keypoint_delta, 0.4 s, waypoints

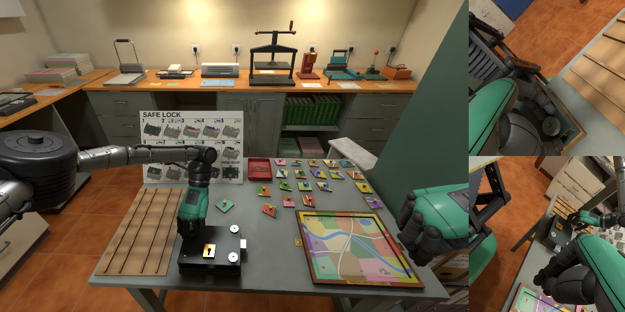R 288 312 154, 0 100 0, -100 0 8, 0, tips 15 51 122, 23 47 124, 5 40 120, -10 41 62, -21 40 56. L -130 518 343, 0 100 1, 24 -1 97, 34, tips 15 -23 124, 24 -71 125, 6 -71 125, -10 -40 66, -21 -39 60. Base. Head 6 34. Camera 1394, 0 60 80, 100 1 0

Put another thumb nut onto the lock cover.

R500500500t501497501i500502500m501507505r500500501l500500501 L499499500458501497543501501t500500500i500500500m500500500r500500500l500500500 B500500500
